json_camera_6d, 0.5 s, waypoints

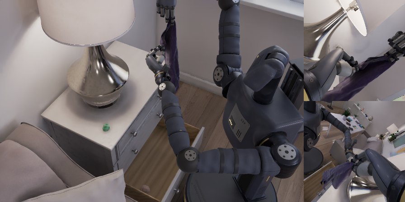R 74 -337 1346, -2 72 69, -15 68 -72, 0, tips 19 50 120, 28 57 126, 5 40 120, -10 42 56, -22 42 51. L 41 -235 1415, 39 -75 53, 92 34 -20, 0, tips 14 -39 125, 24 -48 125, 6 -49 126, -10 -43 56, -22 -41 51. Camera 2007, 1 -66 -75
{"right": {"position": [0.074, -0.337, 1.346], "rotation": [0.988, 0.118, -0.096, -0.151, 0.681, -0.717], "gripper": 0.000, "thumb": [0.019, 0.050, 0.120], "index": [0.028, 0.057, 0.126], "middle": [0.005, 0.040, 0.120], "ring": [-0.010, 0.042, 0.056], "little": [-0.022, 0.042, 0.051]}, "left": {"position": [0.041, -0.235, 1.415], "rotation": [0.025, -0.565, -0.825, 0.919, 0.337, -0.204], "gripper": 0.000, "thumb": [0.014, -0.039, 0.125], "index": [0.024, -0.048, 0.125], "middle": [0.006, -0.049, 0.126], "ring": [-0.010, -0.043, 0.056], "little": [-0.022, -0.041, 0.051]}}

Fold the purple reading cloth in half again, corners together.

{"right": {"position": [0.075, -0.337, 1.346], "rotation": [0.988, 0.119, -0.095, -0.151, 0.680, -0.717], "gripper": 0.000, "thumb": [0.020, 0.071, 0.109], "index": [0.020, 0.036, 0.117], "middle": [0.004, 0.036, 0.116], "ring": [-0.010, 0.042, 0.056], "little": [-0.021, 0.042, 0.051]}, "left": {"position": [0.040, -0.234, 1.414], "rotation": [0.025, -0.565, -0.825, 0.919, 0.337, -0.204], "gripper": 0.000, "thumb": [0.019, -0.074, 0.106], "index": [0.018, -0.031, 0.117], "middle": [0.004, -0.031, 0.114], "ring": [-0.010, -0.043, 0.056], "little": [-0.021, -0.041, 0.052]}}
